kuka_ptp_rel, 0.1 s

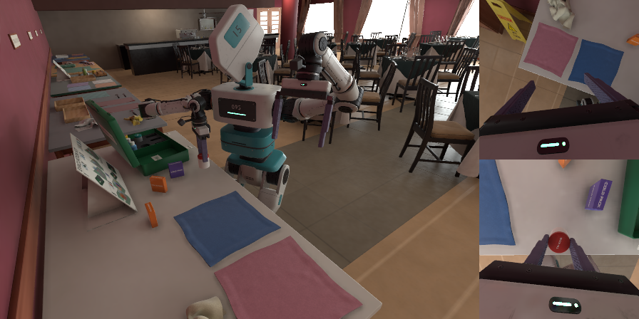R joints 89 35 -76 131 98 -100 133, 303 -106 926, 1 0 -100, -60 -80 0, 53. L joints 129 57 -87 78 -83 113 -157, 487 400 1188, 31 0 -95, 0 -100 0, 128. Torso joints 301. Base. Camera 1168 597 1500, -76 -44 -48, -48 87 -3

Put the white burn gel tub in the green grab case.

R: PTP_REL {A1 0.98, A2 3.39, A3 0.83, A4 -0.26, A5 1.73, A6 -0.92, A7 -3.27}
R: GRIP(48.4)
L: PTP_REL {A1 -0.06, A2 0.07, A3 -0.02, A4 0.03, A5 -0.01, A6 -0.06, A7 -0.04}
